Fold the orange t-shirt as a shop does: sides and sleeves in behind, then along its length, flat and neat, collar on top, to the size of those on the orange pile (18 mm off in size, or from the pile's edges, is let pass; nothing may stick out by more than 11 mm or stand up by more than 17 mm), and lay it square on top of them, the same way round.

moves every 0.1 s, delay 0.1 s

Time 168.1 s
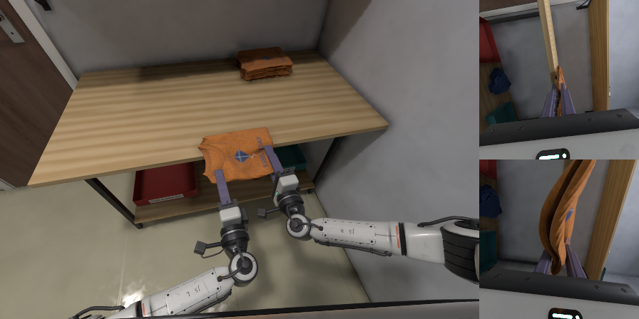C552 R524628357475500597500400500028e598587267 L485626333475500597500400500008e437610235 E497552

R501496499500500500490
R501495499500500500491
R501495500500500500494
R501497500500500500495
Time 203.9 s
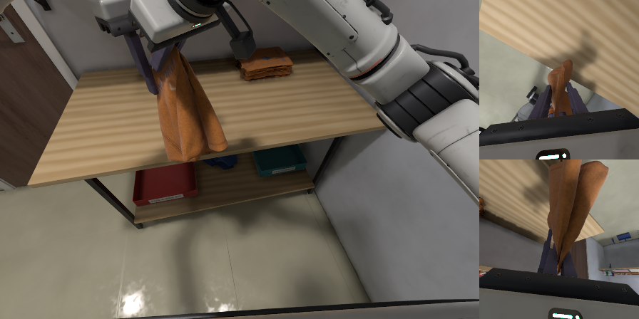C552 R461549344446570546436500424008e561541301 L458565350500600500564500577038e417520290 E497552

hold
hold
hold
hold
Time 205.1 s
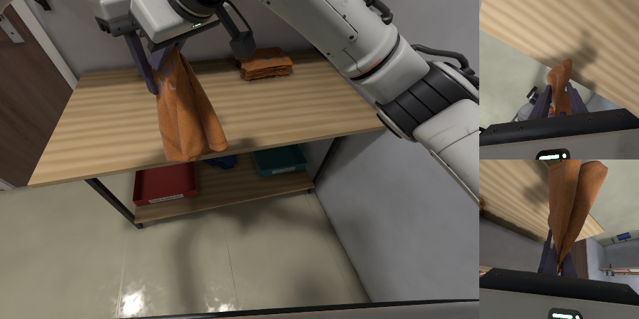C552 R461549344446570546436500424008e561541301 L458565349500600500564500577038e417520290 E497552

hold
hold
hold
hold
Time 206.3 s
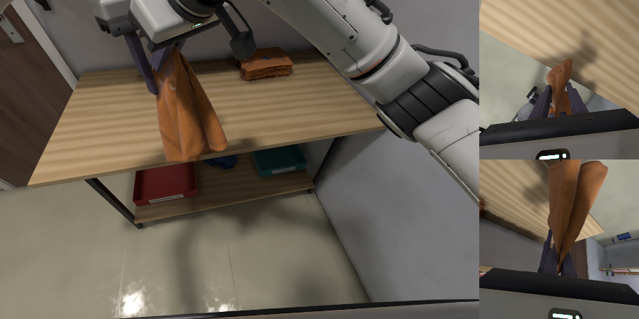C552 R461549344446570546436500424008e561541301 L458565350500600500564500577038e417520290 E497552

hold
hold
hold
hold
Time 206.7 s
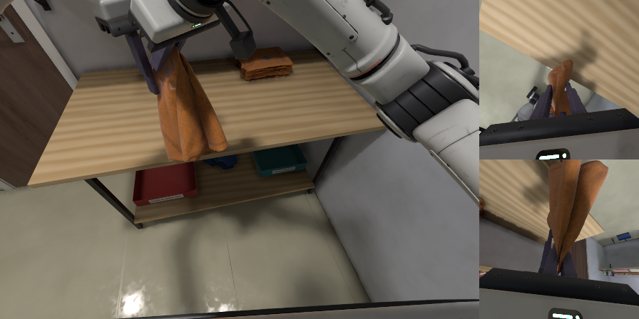C552 R461549344446570546436500424008e561541301 L458565350500600500564500577034e417520290 E497552

hold
hold
L500499500500500500504
hold
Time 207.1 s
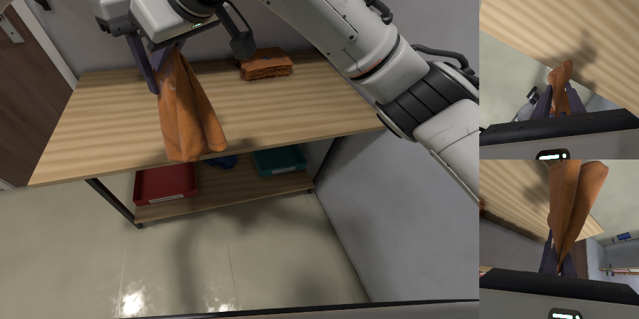C552 R461549344446570546436500424008e561541301 L458565350500600500564500577034e417520290 E497552

hold
hold
L500500500500500500496
hold
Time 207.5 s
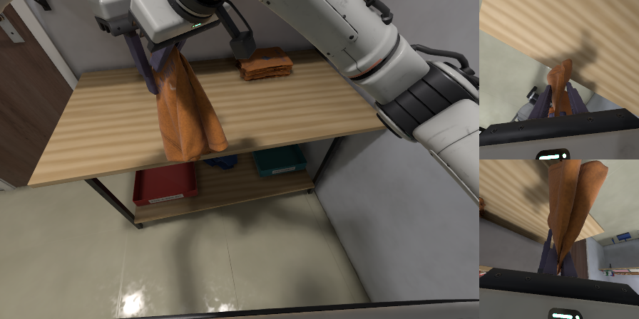C552 R461549344446570546436500424008e561541301 L458565350500600500564500577038e417520290 E497552

hold
hold
hold
hold
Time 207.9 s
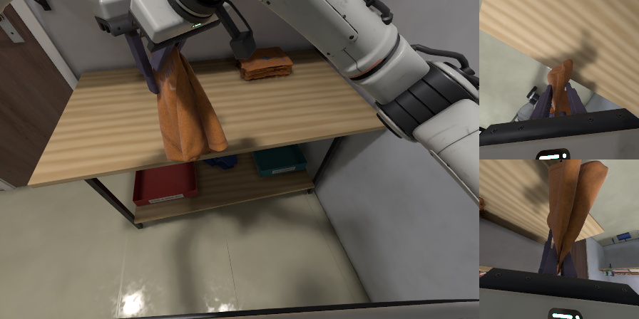C552 R461549344446570546436500424008e561541301 L458565350500600500564500577034e417520290 E497552

hold
hold
L500500500500500500504
hold
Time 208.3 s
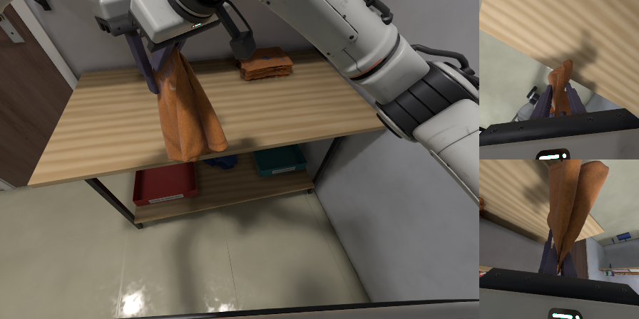C552 R461549344446570546436500424008e561541301 L458565350500600500564500577034e417520290 E497552

hold
hold
hold
L500500500500500500496
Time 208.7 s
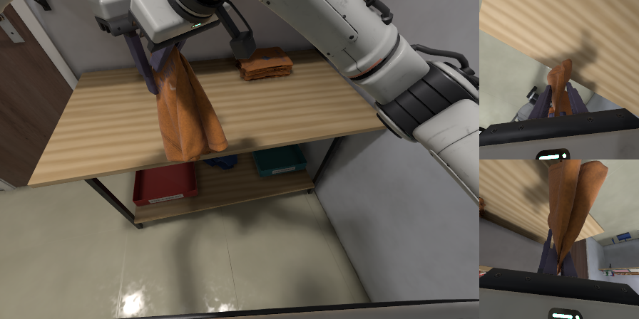C552 R461549344446570546436500424008e561541301 L458565350500600500564500577038e417520290 E497552

hold
L500500500500500500490
L499500499500500500490
L499500498500501500490
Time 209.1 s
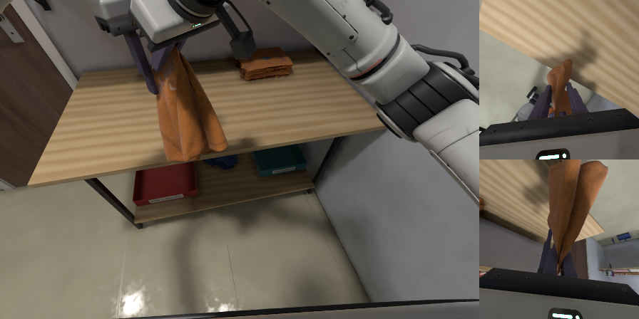C552 R461549344446570546436500424008e561541301 L458565350500600500564500577034e417520290 E497552

L498500498500501500497
L498500498500500500492
L499500498
L499500498500500500497
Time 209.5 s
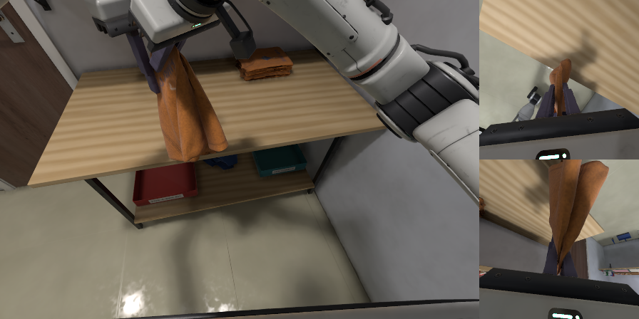C552 R461549344446570546436500424008e561541301 L457565349500600500565500576020e416520290 E497552

hold
hold
hold
hold
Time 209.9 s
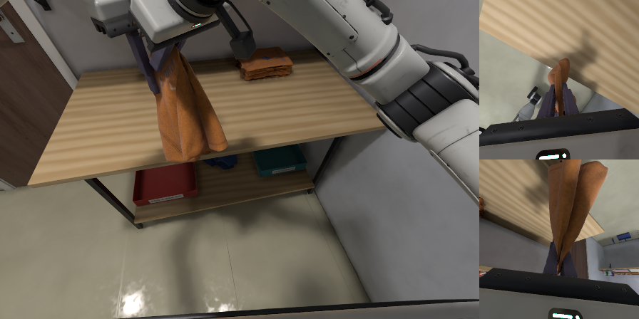C552 R461549344446570546436500424008e561541301 L457565348500600500565500576017e415520290 E497552

L499500500
L498500501501500501500
L497500502
L497499502
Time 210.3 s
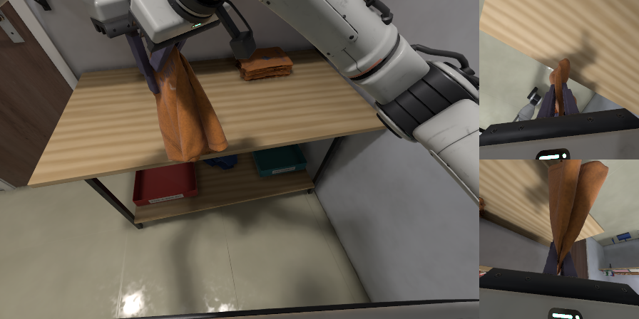C552 R461549344446570546436500424008e561541301 L456565349499600501565500576017e415520289 E497552

L497499502
L496500503501500501500
L496500503
L497500503
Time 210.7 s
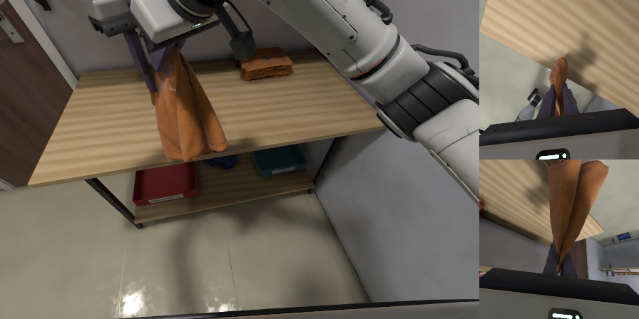C552 R461549344446570546436500424008e561541301 L455565350498600502565500576017e415520289 E497552

L497500503501500501500
L496500503
L496499502501500501500
L496499502
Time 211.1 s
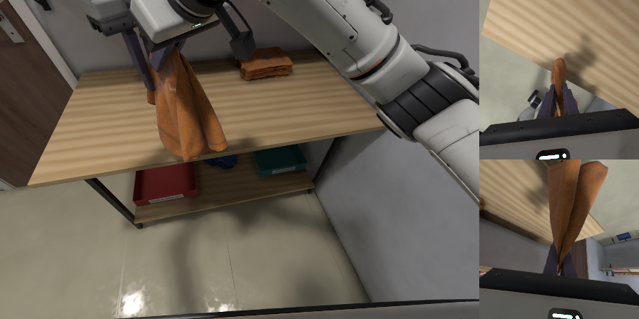C552 R461549344446570546436500424008e561541301 L453565351497600503565500576017e415520289 E497552

L497500502500500501500
L498500503
L499500502501500501500
L498500501
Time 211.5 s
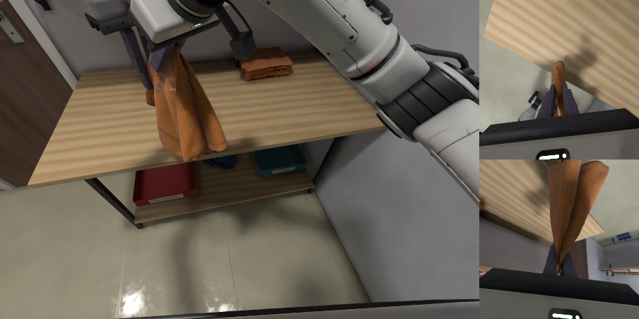C552 R461549344446570546436500424008e561541301 L452565352496600503565500576017e415519289 E497552

hold
L500500500
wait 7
L500500500500500500493
hold
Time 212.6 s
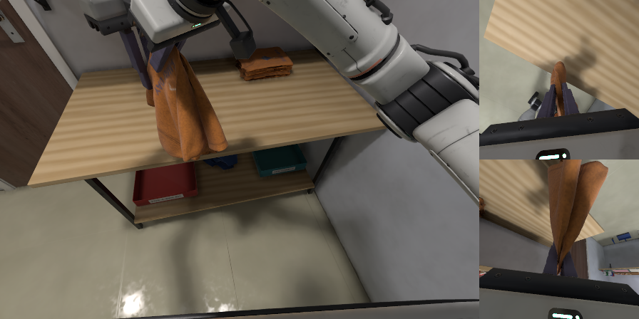C552 R461549344446570546436500424008e561541301 L452565352496600504565500576017e415519289 E497552

hold
L500500500500500500504
hold
hold
L500500500500500500497
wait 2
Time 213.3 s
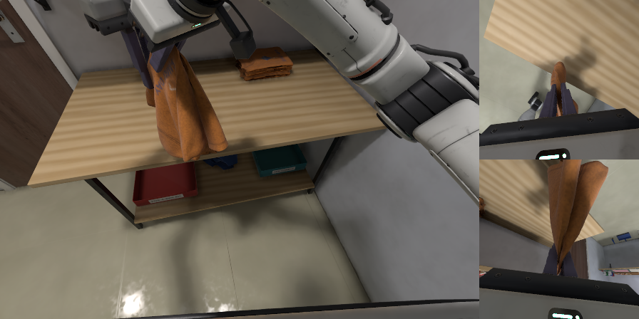C552 R461549344446570546436500424008e561541301 L452565352496600504565500576011e415519289 E497552

hold
hold
L500500500500500500503
L500500500500500500495
hold
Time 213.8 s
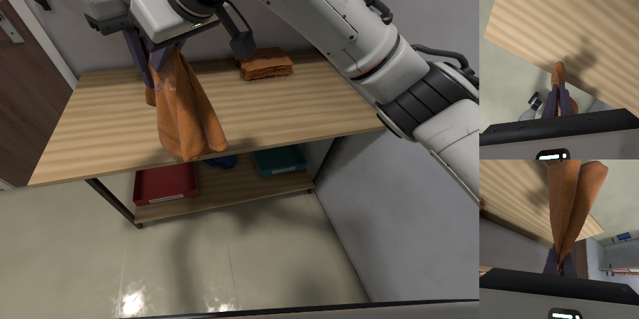C552 R461549344446570546436500424008e561541301 L452565352496600504565500576006e415519289 E497552

hold
hold
hold
hold
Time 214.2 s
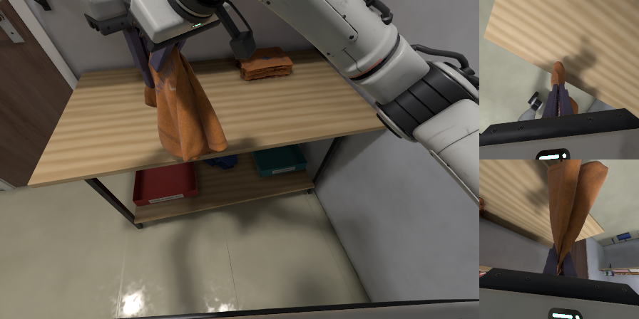C552 R461549344446570546436500424008e561541301 L452565352496600504565500576004e415519289 E497552

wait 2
R499500500501500501500 L499499501501500501500
R499501500502500503500 L498498502502500503500
R499501501503499504500 L496498503503500504500
R499501501504499505500 L496499503504499505500
R498502502505499505500 L495499503505499506500
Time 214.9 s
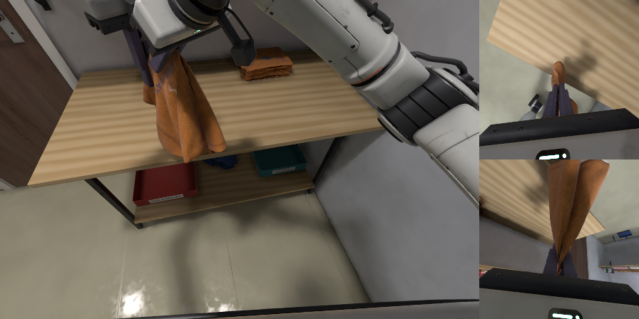C552 R461550344443567548436500423008e563543301 L451564353492599507565500576004e415519289 E497552

R498502501505499506500 L495498504505500506500
R498502501505499507500 L495498504506500507500
R498503501506499508500 L494497504506499508500
R498503502507499508500 L493497504506499508500
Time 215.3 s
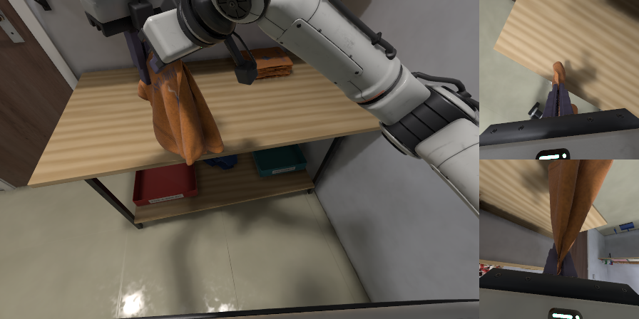C552 R460551345437558552436500423008e567549300 L449564354483597515564500577004e414518289 E497552

R497503502507499508500 L494497504507499508500
R497503502507499509500 L494496504507499508500
R497502502507499509500 L494496504507499509500
R498503502507499509500 L494496504507500509500
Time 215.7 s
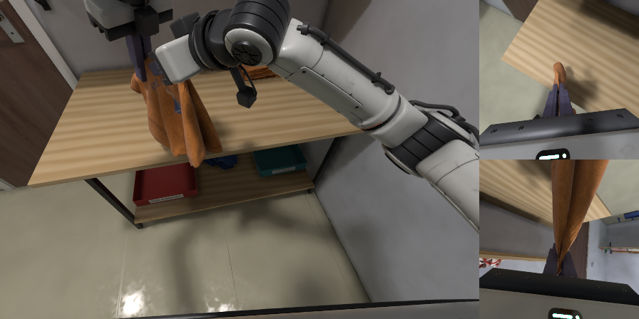C552 R459552346430544557437500422008e572558297 L446562356471592524563500578004e414517288 E497552

R498503502507499509500 L494496504507500509500
R497503501507499509500 L495496504507499509500e502494499
R497503502507499508500 L496496503506499509500
R498503502506499508500 L496495503506499508500
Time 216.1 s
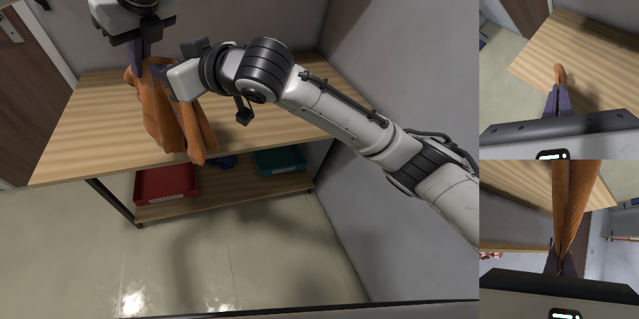C552 R458553347425528560438500422008e575567293 L443561358458584533562500578004e414515288 E497552

R498502502506499508500 L495496503506499507500e502494499
R497502502506499508500 L496496502506499507500e503490498
R498502501505499507500 L497496502505500507500e504490498
R498502501505499506500 L498497502504500506500
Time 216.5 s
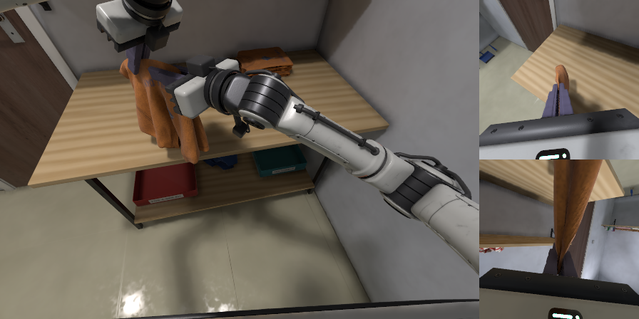C552 R457554348422513561439500421008e576576288 L441559359448576540561500579004e416512288 E497552

R498501501505500505500 L498497501504499505500
R498501501503500505500 L497498501504499504500
R499502500502499504500 L498498501503500503500
R500501500502499502500 L499499501501500502500
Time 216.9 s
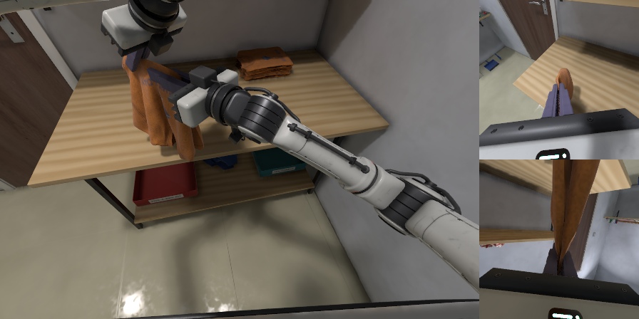C552 R456555348421503561439500421008e575582283 L440557360442569544561500579004e417511288 E497552

hold
hold
hold
hold
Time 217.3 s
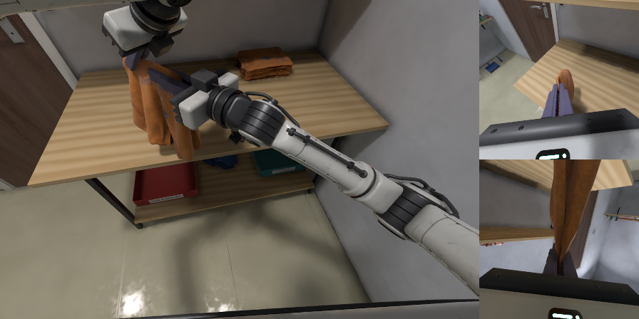C552 R456555348420500561439500420008e575583282 L440557360441567545561500579004e417510288 E497552

hold
hold
R500500500
hold
hold
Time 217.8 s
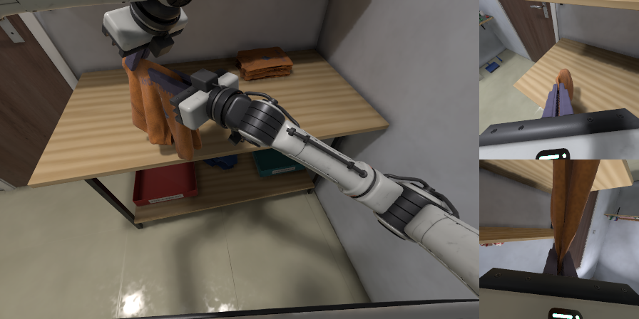C552 R456555348420500561439500420008e575583282 L440557360441567545561500579004e417510288 E497552

hold
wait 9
B503500503
B511500513
B522501528
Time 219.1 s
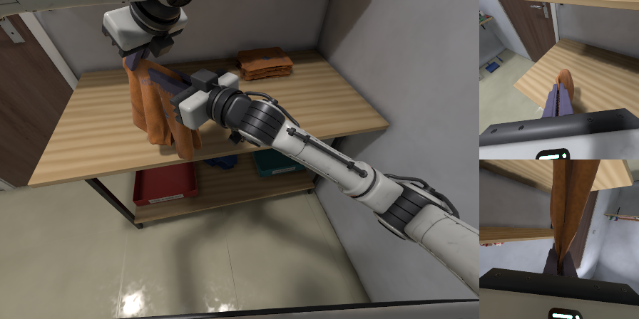C552 R456555348420500561439500420008e575583283 L440557360441567545561500579004e417511288 E497552

R498502501 L498501501 B533501543
B542502555
B549503564
L499501500500499500500 B552503569
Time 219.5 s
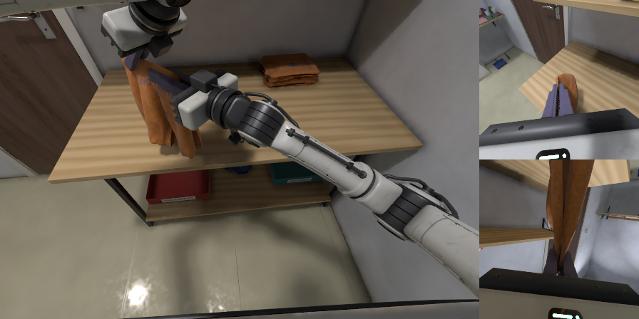C552 R456555348420500561439500420008e574584282 L440557360441567545561500579004e417510288 E497552

L498501500 B553503570
R499499499 B551503567
R499499499 B546503560
B538502550
